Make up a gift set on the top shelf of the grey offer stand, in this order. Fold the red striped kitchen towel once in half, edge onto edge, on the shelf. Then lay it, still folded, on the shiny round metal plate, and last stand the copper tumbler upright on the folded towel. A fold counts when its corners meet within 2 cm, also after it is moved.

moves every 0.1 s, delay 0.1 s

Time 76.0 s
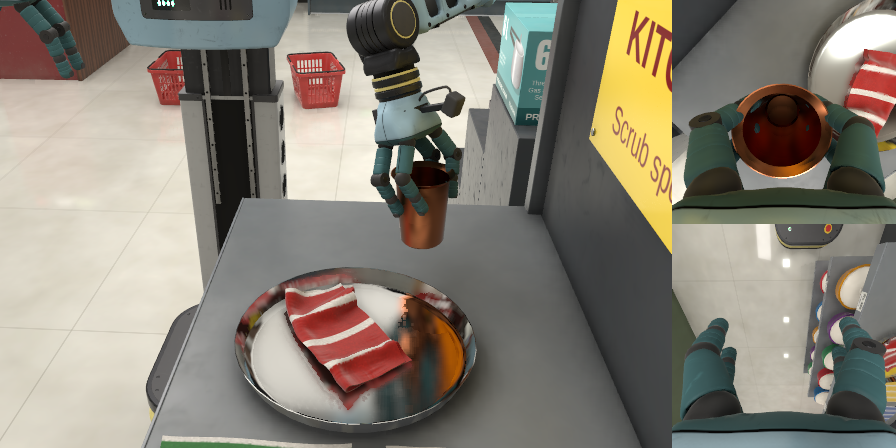C530 R394561471500600500600500494112t519434631i519566631m481566631r481434631e341494525 L527597440527593474429501429045t519529631i519469631m481463631r481535631e558536519

L463498448
L463498448
L463498448
L463499448
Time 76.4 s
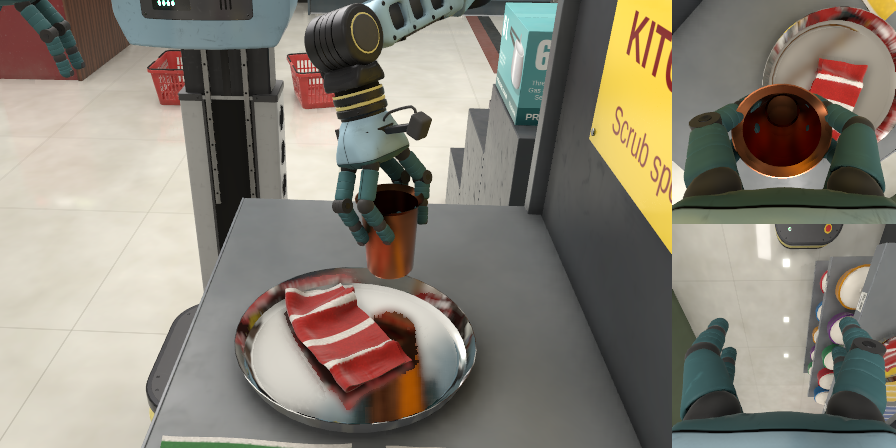C530 R394561471500600500600500494112t519434631i519566631m481566631r481434631e341494525 L515596422527593475429501429045t519529631i519469631m481463631r481535631e544536502

L465502451
L473511462
L482521476
L492526489i501512498
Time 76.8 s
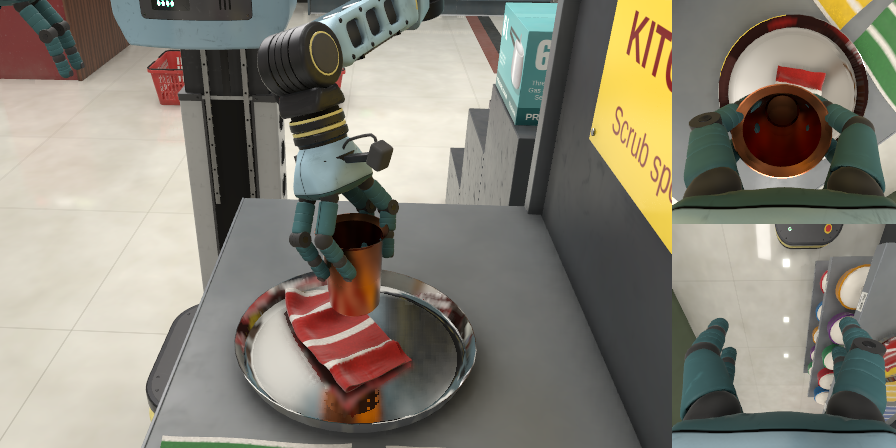C530 R394561471500600500600500494112t519434631i519566631m481566631r481434631e341494525 L504599406526593475429501429045t519529631i519469631m481463631r481535631e525538490

L498526497
L500520500
L500514501
hold
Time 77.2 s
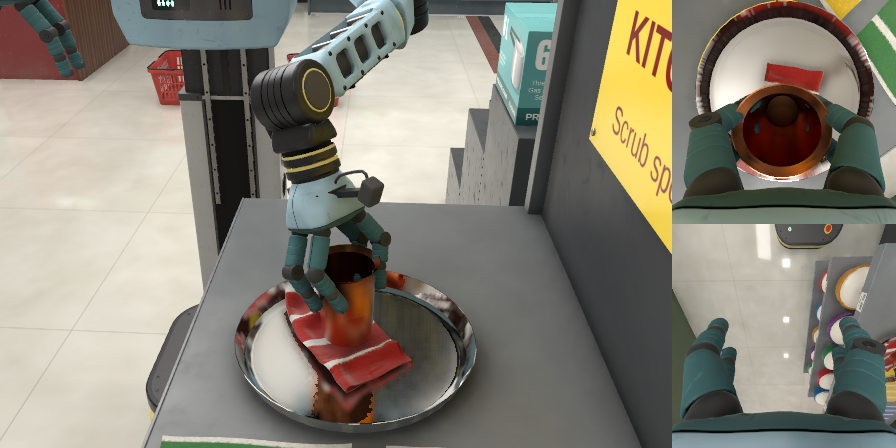C530 R394561471500600500600500494112t519434631i519566631m481566631r481434631e341494525 L503607404526593474429500430045t519529631i519469631m481463631r481535631e519543488

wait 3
Lt499493499i501509499m501514498r501487498
Lt500498500i500503500m500505500r500495500
Lt500501500i500499500m500499500r500501500
Lt500503500i500497500m500497500r500503500
Lt500505500i500495500m500495500r500505500
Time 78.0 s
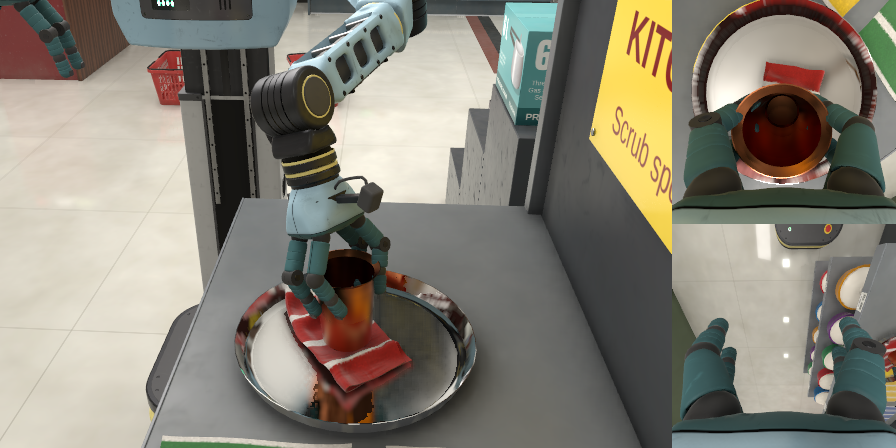C530 R394561471500600500600500494112t519434631i519566631m481566631r481434631e341494525 L503608404526593474429500430047t519530631i519468631m481462631r481536631e519543488

Lt500520500i500482500m500483500r500517500
Lt500522500i500480500m500483500r500518500
L500499502t500516500i500485500m500490500r500512500
Lt499506500
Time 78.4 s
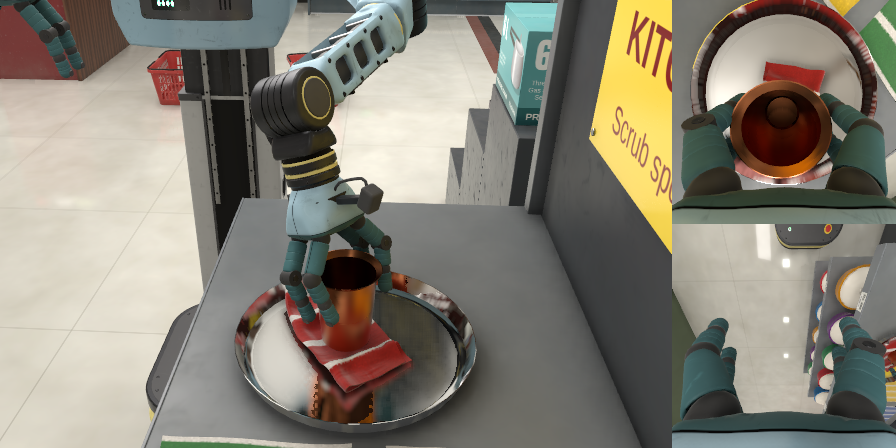C530 R394561471500600500600500494112t519434631i519566631m481566631r481434631e341494525 L503608404526593474429500430078t519547631i519454631m481449632r481549632e519543488

Lm500501500
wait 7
L500498501
L500496502
L497487505
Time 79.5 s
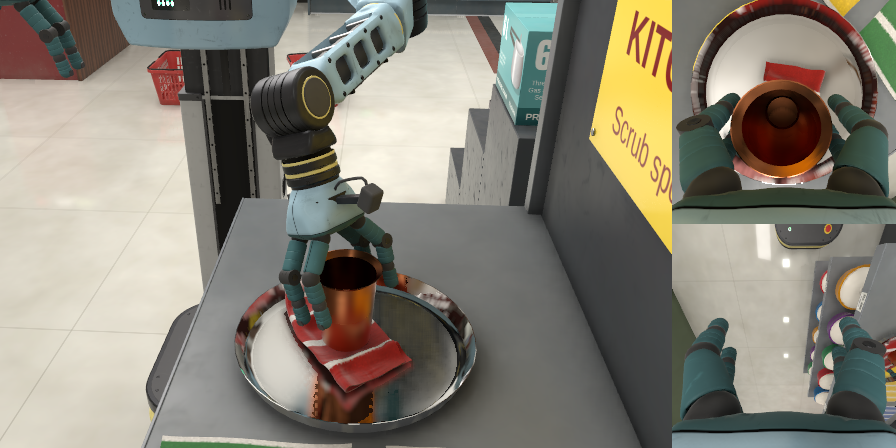C530 R394561471500600500600500494112t519434631i519566631m481566631r481434631e341494525 L503608404526593474429500430090t518553631i519447631m481447631r481553632e519543488

L494477508
L491469510
L491467512
L491466514
